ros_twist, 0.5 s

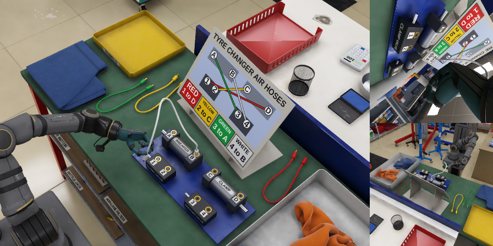R 458 26 171, -4 -99 -9, 98 -3 -17, 0, tips 14 30 91, 16 45 93, 5 37 54. Base. Camera 36 -594 1315, 41 45 -80, 77 -63 4

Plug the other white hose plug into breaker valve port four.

twist: {linear: {x: 0.005, y: -0.146, z: -0.012}, angular: {x: 0.06, y: -0.04, z: -0.17}}
gripper: {position: 0.000}
thumb: {thumb_x: 0.000, thumb_y: 0.000, thumb_z: 0.000}
index: {index_x: 0.002, index_y: -0.002, index_z: -0.002}
middle: {middle_x: 0.000, middle_y: 0.000, middle_z: 0.000}
cmd_vel: {linear: {x: 0.000, y: 0.000}, angular: {z: 0.000}}
